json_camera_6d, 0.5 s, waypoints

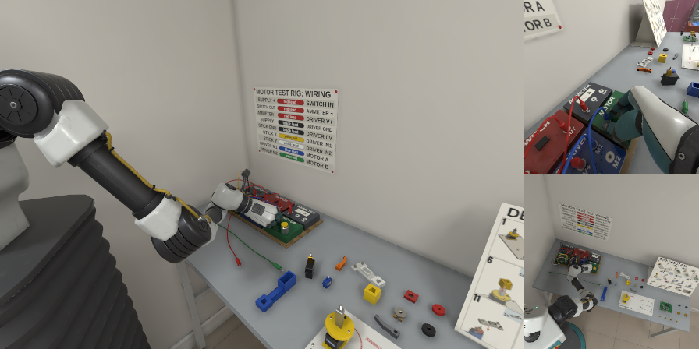R 54 160 941, 43 44 79, 82 17 -54, 0, tips 18 37 124, 17 56 125, 6 45 63, -10 41 56, -22 42 51. Base. Camera 580, -7 -91 -41
{"arm": {"position": [0.054, 0.160, 0.941], "rotation": [0.375, -0.881, 0.287, 0.823, 0.174, -0.541], "gripper": 0.000, "thumb": [0.018, 0.037, 0.124], "index": [0.017, 0.056, 0.125], "middle": [0.006, 0.045, 0.063], "ring": [-0.010, 0.041, 0.056], "little": [-0.022, 0.042, 0.051]}, "base": [0.000, 0.000, 0.000]}

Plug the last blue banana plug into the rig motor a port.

{"arm": {"position": [0.044, 0.147, 0.922], "rotation": [0.346, -0.881, 0.324, 0.827, 0.123, -0.549], "gripper": 0.019, "thumb": [0.016, 0.021, 0.124], "index": [0.015, 0.070, 0.125], "middle": [0.006, 0.044, 0.069], "ring": [-0.009, 0.040, 0.059], "little": [-0.022, 0.040, 0.055]}, "base": [0.000, 0.000, 0.000]}
